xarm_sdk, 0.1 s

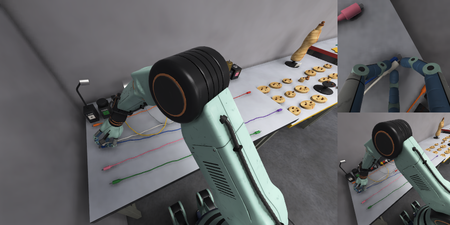R 452 349 31, 2 56 -83, 88 38 28, 17, tips 0 -13 146, 20 11 147, -11 7 145. Base. Camera 53 181 593, 62 -24 -75, -37 -93 0
arm.set_servo_cartesian([451.8, 348.7, 31.4, 161.6, -28.9, 122.6])
arm.set_gripper_position(101)
arm.move_thumb(0.0, -13.3, 146.0)
arm.move_index(20.1, 11.5, 146.7)
arm.move_middle(-10.7, 7.1, 145.2)
base.move(0.0, 0.0, 0.0)

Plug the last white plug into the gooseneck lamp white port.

arm.set_servo_cartesian([451.2, 350.0, 29.4, 161.8, -28.9, 122.6])
arm.set_gripper_position(77)
arm.move_thumb(0.0, -10.7, 144.9)
arm.move_index(20.2, 11.5, 146.6)
arm.move_middle(-9.2, 3.5, 144.0)
